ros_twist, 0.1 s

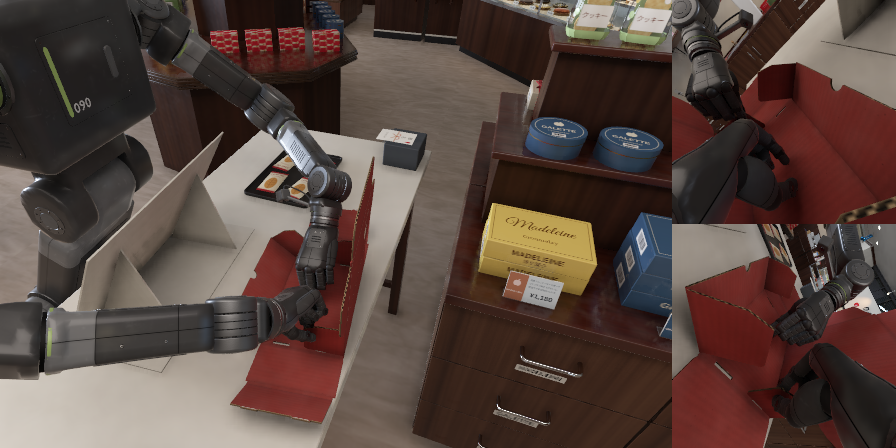R 496 -129 857, 43 17 -89, -9 99 14, 0, tips 16 38 124, 18 51 126, 7 45 63, -10 43 56, -22 42 51. L 452 2 819, 10 -10 -99, 2 99 -10, 9, tips 14 -30 124, 15 -64 125, 6 -44 74, -10 -41 66, -21 -39 60. Base. Camera 667 -560 1470, -22 75 -62, 96 29 1

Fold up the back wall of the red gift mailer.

right_twist: {linear: {x: 0.000, y: 0.000, z: 0.000}, angular: {x: 0.00, y: 0.00, z: 0.00}}
right_gripper: {position: 0.000}
right_thumb: {thumb_x: 0.000, thumb_y: 0.000, thumb_z: 0.000}
right_index: {index_x: 0.000, index_y: 0.000, index_z: 0.000}
right_middle: {middle_x: 0.000, middle_y: 0.000, middle_z: 0.000}
right_ring: {ring_x: 0.000, ring_y: 0.000, ring_z: 0.000}
right_little: {little_x: 0.000, little_y: 0.000, little_z: 0.000}
left_twist: {linear: {x: 0.001, y: 0.003, z: 0.016}, angular: {x: 0.00, y: 0.00, z: 0.00}}
left_gripper: {position: 0.020}
left_thumb: {thumb_x: 0.002, thumb_y: 0.020, thumb_z: 0.000}
left_index: {index_x: 0.001, index_y: -0.017, index_z: 0.000}
left_middle: {middle_x: 0.000, middle_y: 0.000, middle_z: 0.000}
left_ring: {ring_x: 0.000, ring_y: 0.000, ring_z: 0.000}
left_little: {little_x: 0.000, little_y: 0.000, little_z: 0.000}
cmd_vel: {linear: {x: 0.000, y: 0.000}, angular: {z: 0.00}}
